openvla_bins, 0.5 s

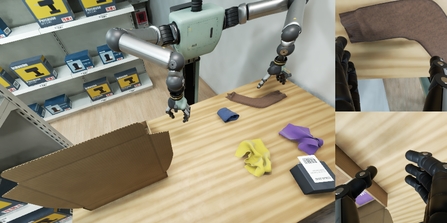R 60 27 799, 12 65 75, 98 4 -20, 45, tips 0 -32 145, 23 31 147, 0 31 147, -23 30 147. L 667 -183 969, 17 64 75, -97 25 0, 126, tips 0 75 146, 23 -74 147, 0 -74 147, -23 -73 149. Base. Camera 805, -12 -66 -74

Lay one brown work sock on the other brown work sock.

128 128 128 128 128 128 91 128 128 128 128 128 128 128 128 128 128 128 128 89 124 141 131 145 145 246 128 123 128 128 133 128 128 133 128 128 137 129 128 128 128
